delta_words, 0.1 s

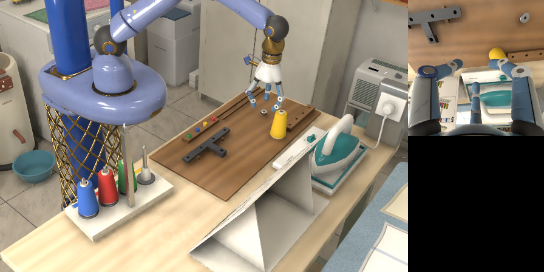R 224 750 1209, -1 100 0, 97 1 26, 56, tips 0 -36 146, 31 18 146, -31 18 147. Base. Camera 916, 2 59 80, 100 -4 0

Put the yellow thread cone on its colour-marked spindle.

R right 46 down 5 away 29 tipaway 0 open 1t500500500i499500500m500500500 B500500500
